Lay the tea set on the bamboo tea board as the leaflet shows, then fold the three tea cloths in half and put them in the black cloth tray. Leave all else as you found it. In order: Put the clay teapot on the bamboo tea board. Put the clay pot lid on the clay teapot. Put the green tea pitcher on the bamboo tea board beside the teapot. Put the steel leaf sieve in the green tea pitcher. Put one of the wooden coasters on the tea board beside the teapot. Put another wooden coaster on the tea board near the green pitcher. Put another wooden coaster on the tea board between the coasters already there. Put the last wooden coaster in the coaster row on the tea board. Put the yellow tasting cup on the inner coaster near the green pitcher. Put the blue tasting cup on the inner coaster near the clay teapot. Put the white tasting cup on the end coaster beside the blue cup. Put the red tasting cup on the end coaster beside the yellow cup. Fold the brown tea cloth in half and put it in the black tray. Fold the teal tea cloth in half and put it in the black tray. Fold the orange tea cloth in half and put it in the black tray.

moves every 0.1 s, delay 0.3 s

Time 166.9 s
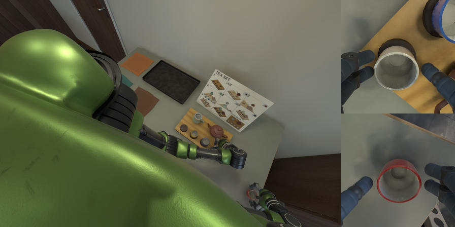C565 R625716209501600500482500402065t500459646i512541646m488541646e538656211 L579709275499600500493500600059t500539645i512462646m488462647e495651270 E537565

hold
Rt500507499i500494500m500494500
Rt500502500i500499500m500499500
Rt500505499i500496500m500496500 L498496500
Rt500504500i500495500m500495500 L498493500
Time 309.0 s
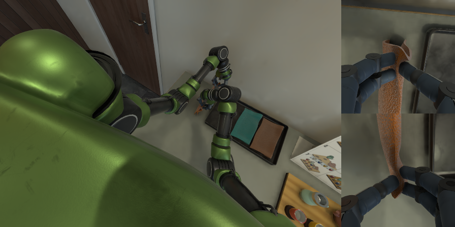C565 R553667336503599510580503440000t500493643i512510645m488509645e557650242 L583666375508599506580497440001t500508643i512490645m488491645e508632321 E537565

R513504489501500500500 L514504489502500501500
R513505489 L513505488503500501500
R513505489502500501500 L512506489503500502500
R513506489502500502500 L512506489503500502500
R513506489502500503500 L513506489503500501500
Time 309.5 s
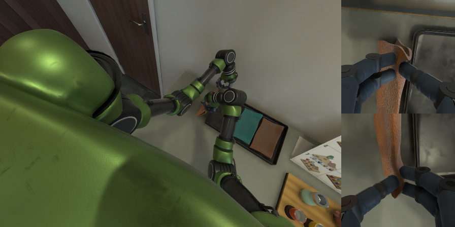C565 R559668332505599510580503440000t500493643i512510645m488509645e558651239 L590667371505599510580501441001t500508643i512490645m488491645e512631318 E537565

R513506489502500503500 L513506489503500501500
R514506489 L513507489503500501500
R513506489502500502500 L512507489
R513508489502500502500 L512507490503500501500
R512509489502500503500 L512507489503500501500
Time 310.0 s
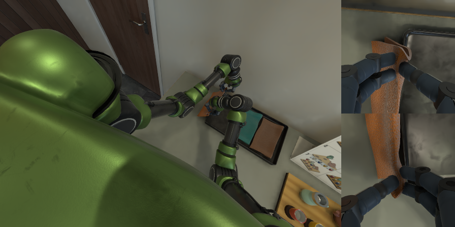C565 R565670328502599513580507440000t500493643i512510645m488509645e559653234 L595670367503599514580506441001t500508643i512490645m488491645e514631315 E537565

R512509490502500503500 L512507490503500502500
R512509490502500503500 L512508490503500502500
R512509490503500503500 L512508490503501502500
R512509490503500503500 L511509490503501502500
R511510490503500503500 L511509490503501502500
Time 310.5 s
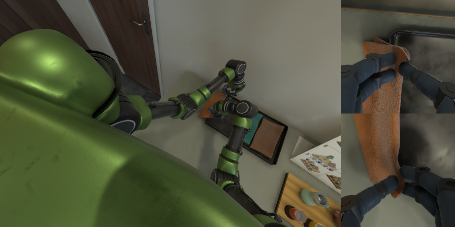C565 R570674324498599516580511440000t500493643i512510645m488509645e560654229 L600674363501598518580510441001t500508643i512490645m488491645e517630313 E537565

R511510490502500503500 L511509490504500503500
R511510490502501503500 L512509490
R511509490503500504500 L512509490504500502500
R512510490503500504500 L512509491503500502500
R512509491503500503500 L512509490504500502500
